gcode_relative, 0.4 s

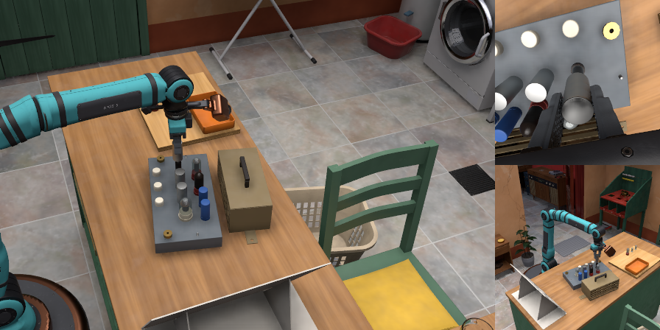R 668 -74 162, 0 0 -100, 45 89 0, 30. Base. Camera -6 -1229 1312, 47 57 -67, 80 -60 5

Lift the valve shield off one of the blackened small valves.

G91 G1 X-19.2 Y-0.6 Z1.7 A0.0 B0.0 C0.0 S20.6
